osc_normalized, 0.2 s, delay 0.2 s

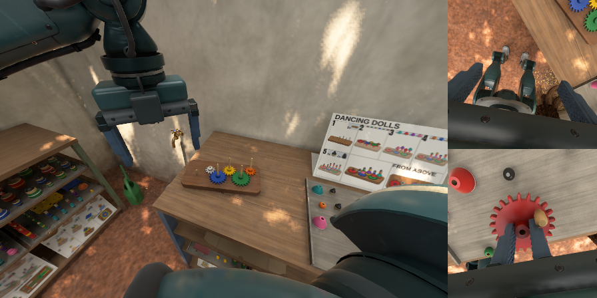R 62 -545 103, 0 0 -100, -72 -69 0, 21. L 352 -14 376, 0 0 -100, 0 -100 0, 110. Base. Camera 109 -33 550, 72 -30 -62, -39 -92 0

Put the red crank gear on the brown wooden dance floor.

[0.228, 0.115, 0.075, -0.002, 0.003, -0.024, 1.00, 0.000, 0.000, 0.000, 0.000, 0.000, 0.000, -1.00, 0.000, 0.000, 0.000]
